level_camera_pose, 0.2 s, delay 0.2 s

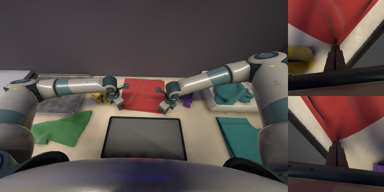R 146 664 315, 0 100 0, 74 0 67, 2. L -174 664 350, 1 100 0, 64 -1 -76, 2. Base. Camera 678, 0 82 57, 100 0 0
R536666329500600500574500567002 L457666338501600500564499424002 B500500500

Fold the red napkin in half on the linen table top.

R538650333500600493583504556002 L458651335500600492578495438002
